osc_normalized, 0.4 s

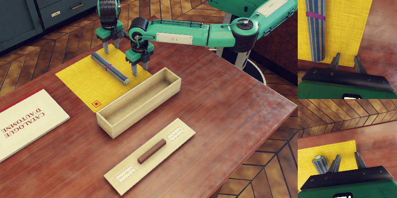R 600 -345 17, 1 0 -100, -98 21 -1, 46. L 640 -158 18, 0 0 -100, -98 21 0, 46. Camera 1382 396 922, -53 -36 -76, -57 82 1

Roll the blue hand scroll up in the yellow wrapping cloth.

[0.007, 0.003, -0.037, -0.003, 0.020, 0.000, 0.16, 0.007, -0.002, -0.039, 0.000, 0.000, 0.000, 0.16]
